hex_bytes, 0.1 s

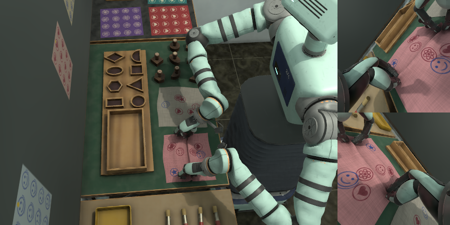R 100 1084 572, 0 100 0, -98 0 -21, 7, tips 13 28 103, 18 39 104, 3 56 104. L 115 1083 409, 0 100 0, 100 0 -4, 9, tips 14 -34 102, 18 -48 103, 3 -62 105. Base. Camera 1095, 3 85 53, 100 -3 0

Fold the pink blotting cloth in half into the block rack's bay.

800800800800800800FFF80B8627E27F17C97E78007DE7F4800800800800800800FFF80E79E7DA80084A7F480082F7F7800800800
